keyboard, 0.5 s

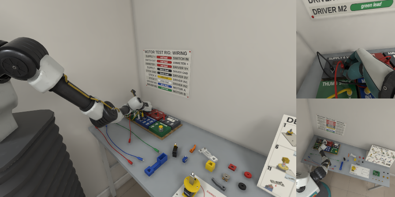R -67 533 998, -25 76 60, 92 0 38, 1, tips 18 35 124, 16 57 125, 7 45 66, -10 41 60, -21 41 54. Base. Camera 580, -3 41 91, 100 7 0

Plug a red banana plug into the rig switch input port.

> d5 r43 s36 k2 e1 l4 z17 thumb 0 -5 0 index -1 6 0 middle -1 -1 5 ring 0 0 2 little 0 -1 3
